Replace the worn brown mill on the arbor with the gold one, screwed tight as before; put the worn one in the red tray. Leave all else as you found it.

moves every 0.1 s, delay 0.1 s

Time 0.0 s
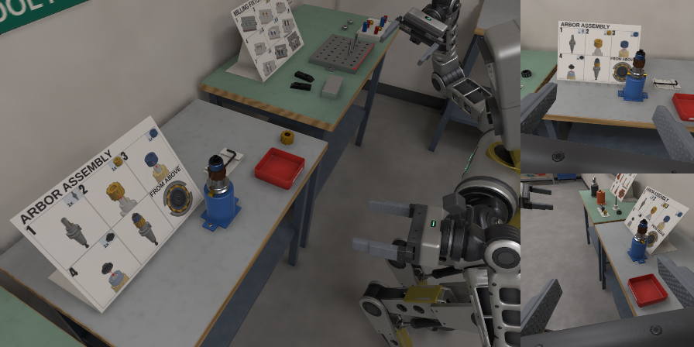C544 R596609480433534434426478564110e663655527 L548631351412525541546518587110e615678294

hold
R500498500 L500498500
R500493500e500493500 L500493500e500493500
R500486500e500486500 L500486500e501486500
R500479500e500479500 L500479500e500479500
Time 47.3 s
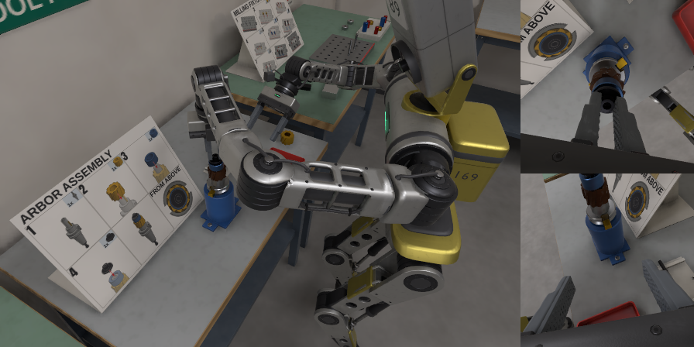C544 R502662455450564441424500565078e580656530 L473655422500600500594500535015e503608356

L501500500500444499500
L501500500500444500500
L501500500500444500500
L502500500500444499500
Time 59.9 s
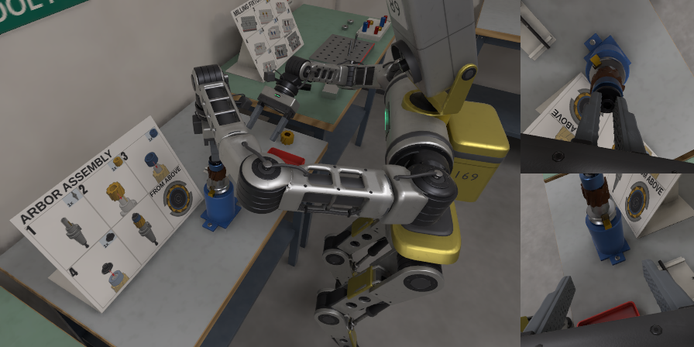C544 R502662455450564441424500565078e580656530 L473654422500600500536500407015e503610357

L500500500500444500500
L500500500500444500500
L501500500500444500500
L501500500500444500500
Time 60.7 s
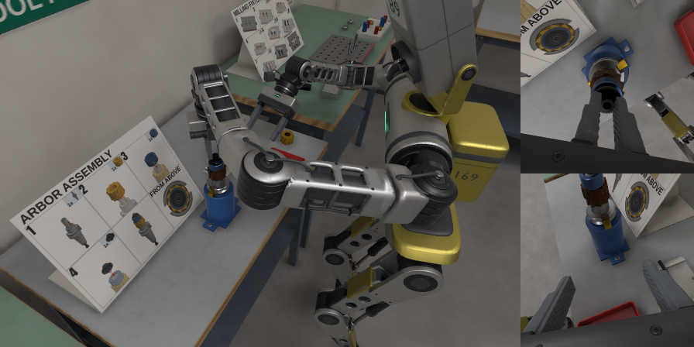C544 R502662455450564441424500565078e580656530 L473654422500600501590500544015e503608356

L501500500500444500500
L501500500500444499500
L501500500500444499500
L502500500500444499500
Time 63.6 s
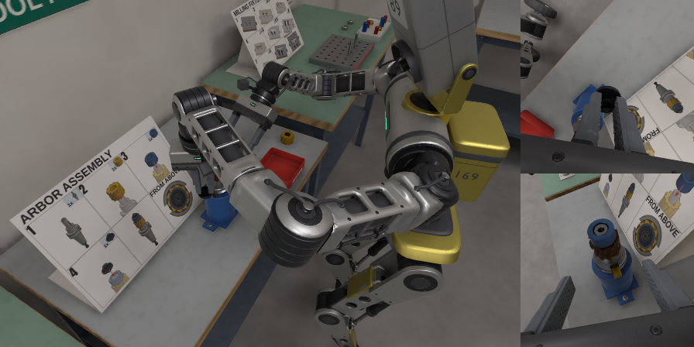C544 R483657433450564441424500565078e553657511 L472645378500600500400500491015e515602321

R490502488 L502497466500494500500
R494502493 L502498479499494500500
R497502498 L501499491
L500500497500499500500
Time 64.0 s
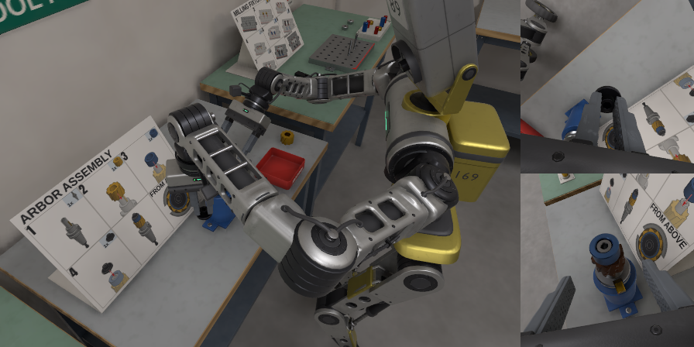C544 R480658430450564441424500565078e551657508 L473644367500600500401500483015e520603314

hold
hold
R498503497500500500494 L500500501
R494507493
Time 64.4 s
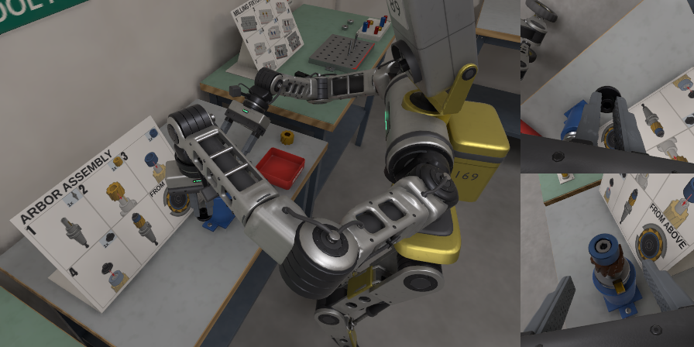C544 R480658429450564441424500565071e550657508 L473644367500600500401500483015e520603314

R489513488
R486517484
R487517485
R489514487
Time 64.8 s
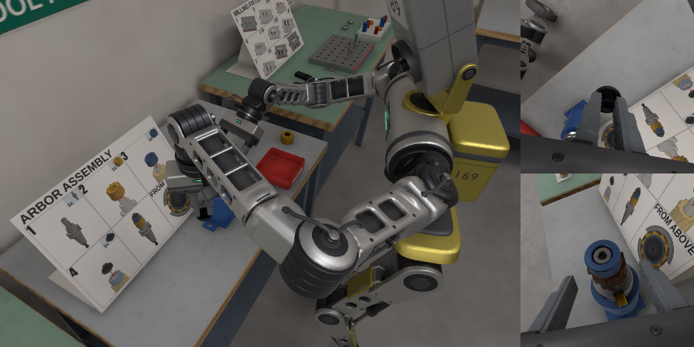C544 R474664423450564441424500565072e548659502 L473644367500600500401500483015e520603314

R492511490
R494508493
R496504496
hold
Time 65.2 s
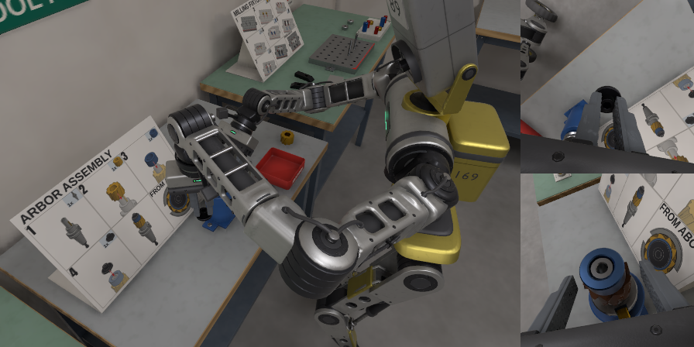C544 R472668420450564441424500565072e547660499 L473644367500600500401500483015e520603314

hold
R500500501500500500462
hold
R500500500
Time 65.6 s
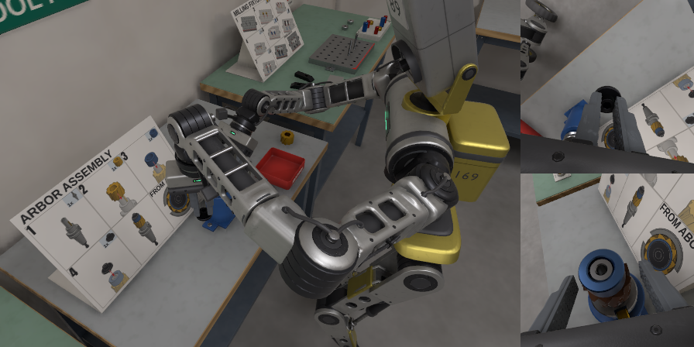C544 R472668420450564441424500565049e547660499 L473644367500600500401500483015e520603314

hold
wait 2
R500495500
R500489500
R500480500
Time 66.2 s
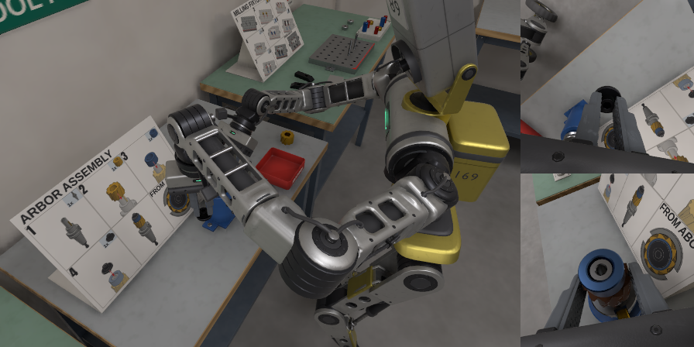C544 R471667420451564442424500565049e546659499 L472645367500600500401500483015e520603314

R501474500
R502469500
R505469500500497500500
R518476499500491500500e498494503
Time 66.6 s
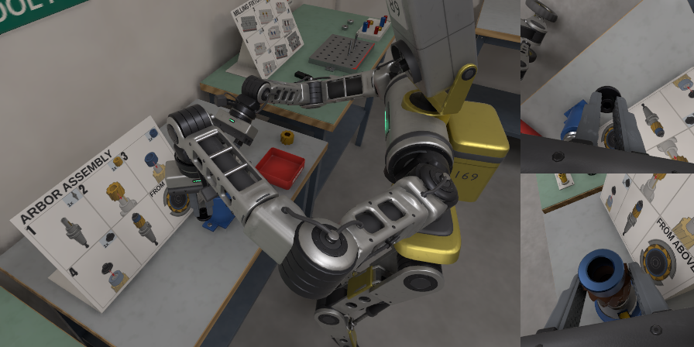C544 R472655420451564441423500564049e543654499 L472645367500600500401500483015e520603314

R531486498499486500500e505502508
R538503498499484500500
R540516498500482500500
R537530498500481500500
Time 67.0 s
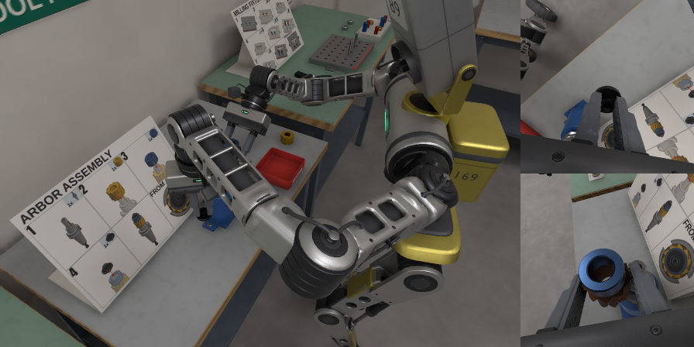C544 R487655419466564431410500544049e547657504 L472644367500600500401500483015e520603314

R532540498500481500500
R525547498500482500500
R520550498500482500500
R515551499499483500500
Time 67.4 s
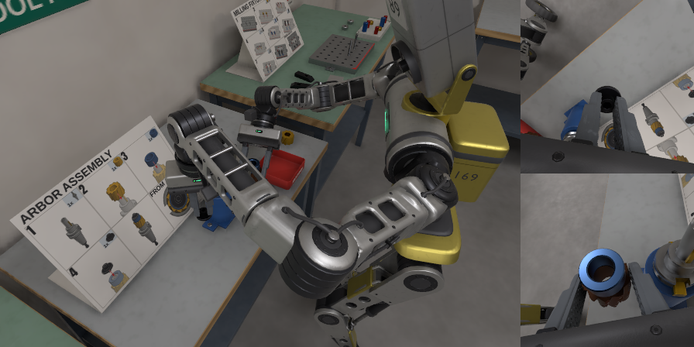C544 R498674419486564425402500518049e555665506 L472644367500600500401500483015e520603314

R511551499499484500500
R508550499500486500500
R506546500500487500500
R504536501500489500500
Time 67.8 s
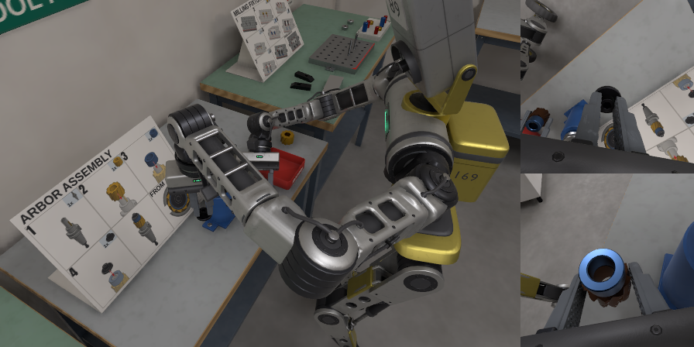C544 R502696418503564423400500497049e558671502 L472644367500600500401500483015e520603314

R503526501500492500500
R502519500
R501514500
R500510500
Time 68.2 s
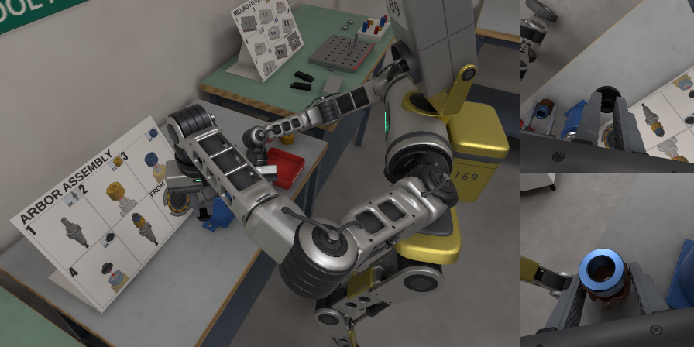C544 R503705418508564423401500490049e559673500 L472644367500600500401500483015e520603314

R500509500500500501519
R500506500
hold
hold
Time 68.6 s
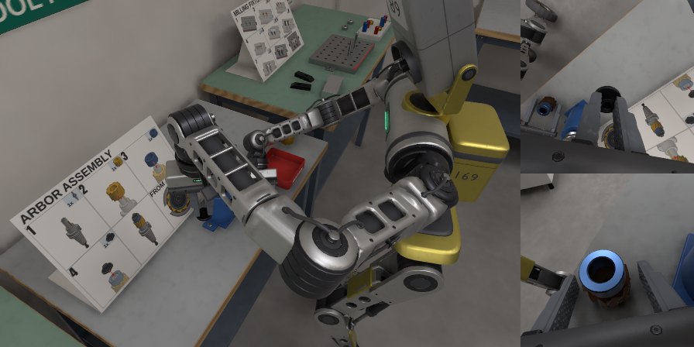C544 R503708418508564423401499490068e559674499 L473644367500600500401500483015e520603314

hold
hold
R499495507
R499489513501500499500
R499486516502503494500
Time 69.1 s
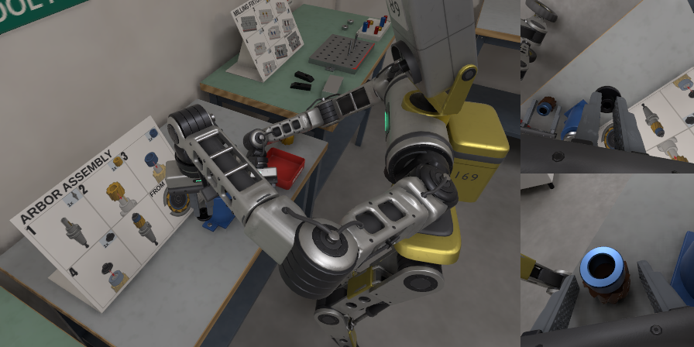C544 R502706421508564424401500490068e559673501 L473644367500600500401500483015e520603314

R500486515504506488500
R500486515506509486500
R501486516507510486500
R502487518508511487500
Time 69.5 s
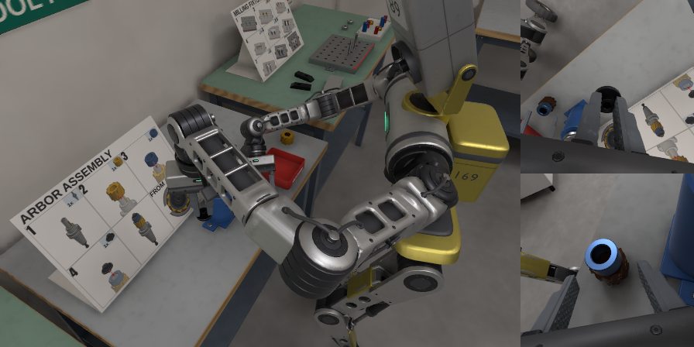C544 R502700428511568428402519502068e557668505 L473644367500600500401500483015e520603314

R502487520508512488500e501491510
R503488523509513489500
R505488525510513490510
R506489527510514491500
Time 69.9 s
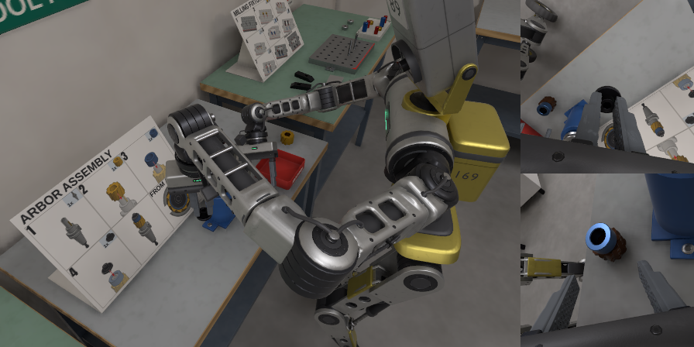C544 R504695437510576436409533524078e558664511 L473644367500600500401500483015e520603314

R507490527510515493500
R508491528511515494500
R508492529511515496500
R509493530510516497500
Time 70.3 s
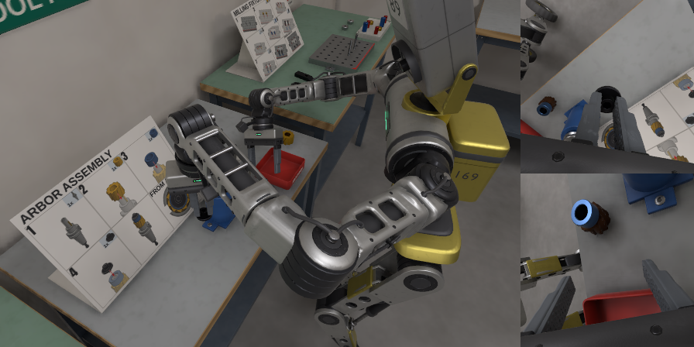C544 R507691449504585447420534549078e563659519 L473644367500600500401500483015e520603314

R511495531510516498500
R511496530510516498500
R512497530510516499500
R512498530509517501500
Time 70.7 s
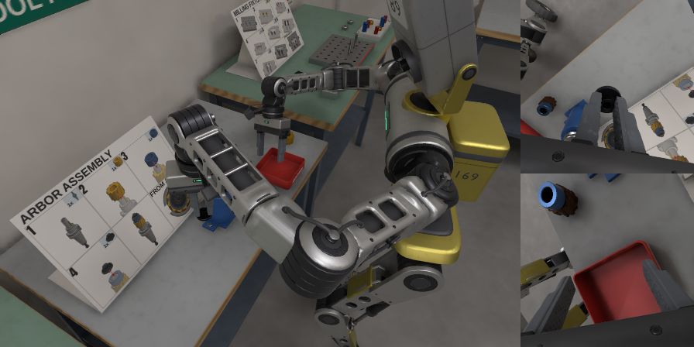C544 R511689462494592460435527571078e571654527 L473644367500600500401500483015e520603314

R512499529509517501500
R512499528509517502500
R512500527508517502500
R512501526507517503500
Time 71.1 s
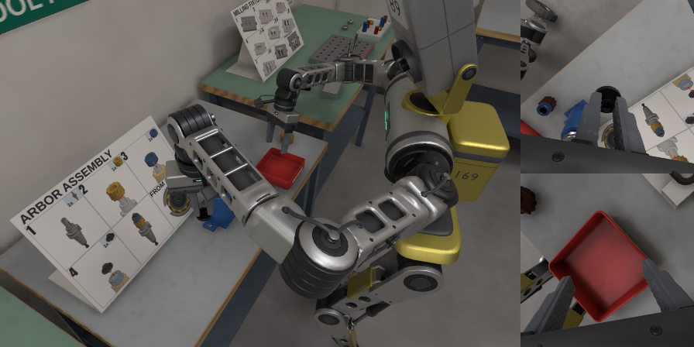C544 R516688475482595475456515588078e581650533 L473644367500600500401500483015e520603314

R512502525507517503500
R512502524507518503500
R511502523507518504500
R511502522506518504500
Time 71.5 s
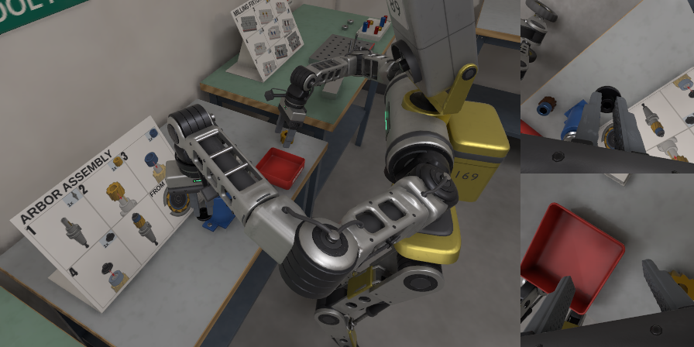C544 R521689484474596489477505597078e588647536 L473644367500600500401500483015e520603314

R511503521505518504500
R510504520505518504500
R509503519505518505500
R509503517504518505500
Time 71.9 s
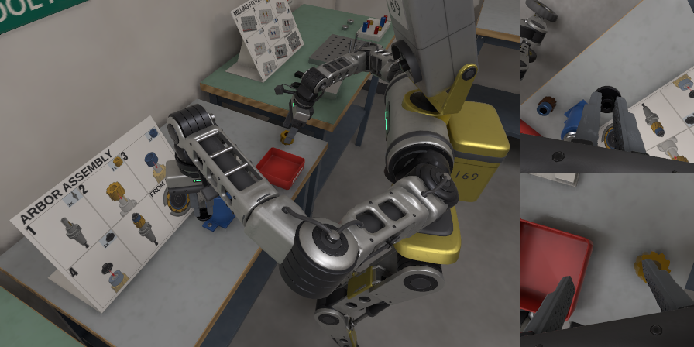C544 R525690494466594506507496600078e597642539 L473644367500600500401500483015e520603314

R508504516503518505500
R507504515503518505500
R507504514503518505500
R506504512502519505500
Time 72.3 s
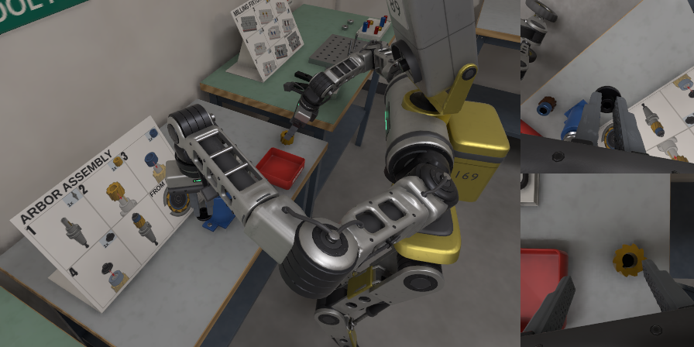C544 R528692501462590520534493594078e601641539 L473644367500600500401500483015e520603314

R505504511502519505500
R503504509501518505500
R503504508501518505500
R502503507500518505500
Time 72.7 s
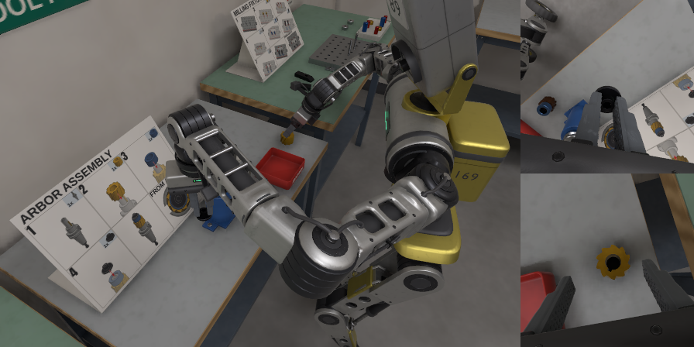C544 R530694505463587532559495581078e601644539 L473644367500600500401500483015e520603314

R502503505500517505500
R501503504500513504500
R501502502500509503500
R500500501
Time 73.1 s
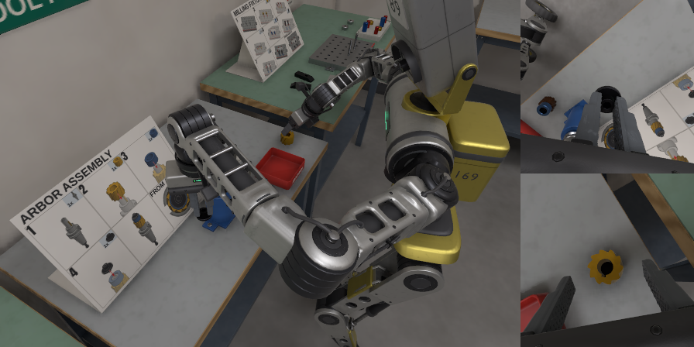C544 R531695506464585539574500568078e600648537 L473644367500600500401500483015e520603314

hold
hold
R498509501500500500494
R496518502
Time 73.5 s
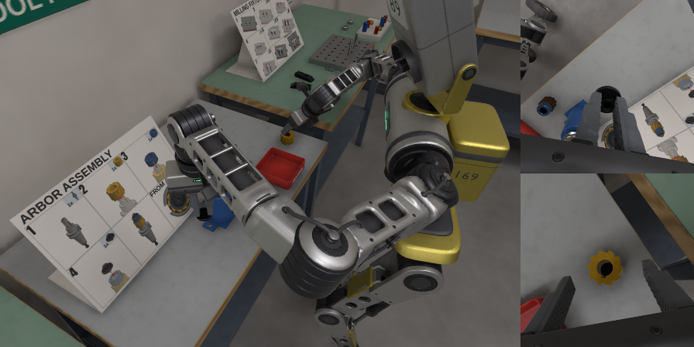C544 R530696507464585539574500567072e600648537 L473644367500600500401500483015e520603314

R494525503
R492526504
R492523506
R494517506
